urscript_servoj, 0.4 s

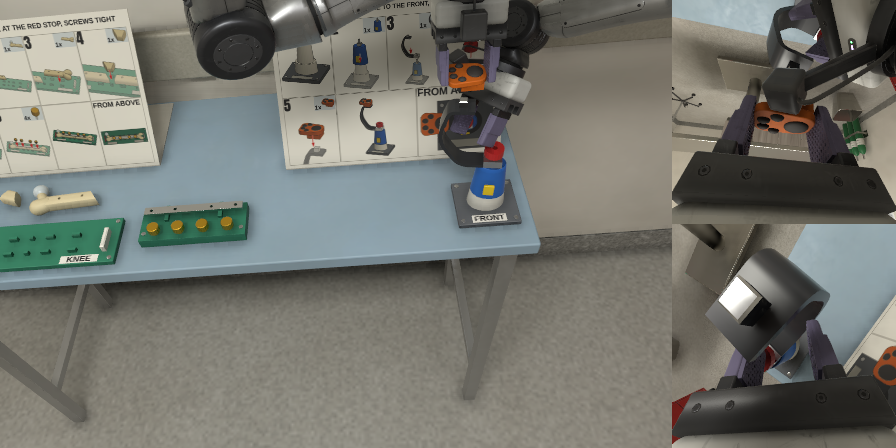R joints 14 30 -78 89 69 -60 -83, 154 -70 961, -51 41 -75, 74 66 -14, 46. L joints 8 10 -72 110 31 -107 82, 135 -42 1099, -34 -1 -94, 3 -100 0, 55. Torso joints 729. Camera -539 96 1637, 61 7 -79, 1 -100 -8
servoj([0.2489, 0.5280, -1.3596, 1.5534, 1.2070, -1.0409, -1.4567]) # right
rq_move(130) # right
servoj([0.1426, 0.1760, -1.2611, 1.9263, 0.5458, -1.8660, 1.4257]) # left
rq_move(106) # left
set_torso([0.729])

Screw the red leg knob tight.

servoj([0.2515, 0.5331, -1.3559, 1.5494, 1.2110, -1.0368, -1.4690]) # right
rq_move(131) # right
rq_move(133) # left
